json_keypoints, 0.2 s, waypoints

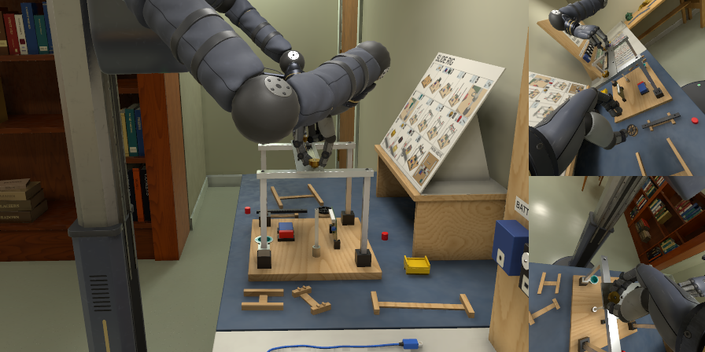R 363 -117 1077, 0 0 -100, -82 57 0, 18, tips 15 29 124, 24 61 125, 6 63 125, -10 41 61, -21 40 56. L 358 262 1042, 2 -14 -99, -14 98 -14, 33, tips 15 -23 124, 23 -70 125, 6 -71 125, -10 -40 66, -22 -39 59. Base. Camera 251 -1112 1362, 1 95 -30, 100 -2 -2
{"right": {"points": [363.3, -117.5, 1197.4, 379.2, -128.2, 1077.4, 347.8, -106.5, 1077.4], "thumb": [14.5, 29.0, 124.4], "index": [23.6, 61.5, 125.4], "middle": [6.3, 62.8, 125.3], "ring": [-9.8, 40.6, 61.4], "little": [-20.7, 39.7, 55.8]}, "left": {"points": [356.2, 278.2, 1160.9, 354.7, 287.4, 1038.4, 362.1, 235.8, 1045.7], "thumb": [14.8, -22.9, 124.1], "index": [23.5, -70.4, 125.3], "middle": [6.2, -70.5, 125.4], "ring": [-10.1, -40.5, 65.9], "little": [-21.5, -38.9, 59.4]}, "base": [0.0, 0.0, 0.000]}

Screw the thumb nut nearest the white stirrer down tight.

{"right": {"points": [362.6, -118.0, 1197.3, 370.5, -126.7, 1077.3, 355.3, -109.2, 1077.3], "thumb": [15.3, 38.0, 122.4], "index": [22.8, 57.0, 124.3], "middle": [6.1, 58.4, 123.5], "ring": [-9.8, 40.6, 58.4], "little": [-20.8, 39.3, 54.5]}, "left": {"points": [355.9, 277.9, 1161.1, 354.4, 287.1, 1038.6, 361.8, 235.6, 1045.9], "thumb": [15.0, -23.5, 124.1], "index": [23.4, -69.6, 125.3], "middle": [6.2, -70.6, 125.3], "ring": [-10.1, -40.5, 66.0], "little": [-21.2, -39.1, 58.8]}}
